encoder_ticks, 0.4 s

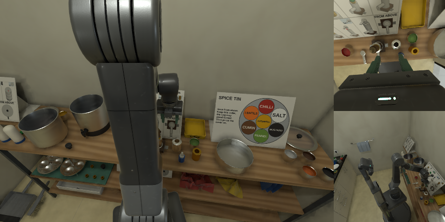R joints 14 19 106 -2 46 10, 428 -164 1020, 15 -7 -99, -37 -93 1, 53. Torso joints 480. Base. Camera -87 -21 1531, 74 -18 -65, -24 -97 0
2204,2262,3252,2020,2574,2157,53,480,0,0,2048

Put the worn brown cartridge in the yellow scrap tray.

2100,2284,3268,1985,2502,2283,53,480,0,0,2048
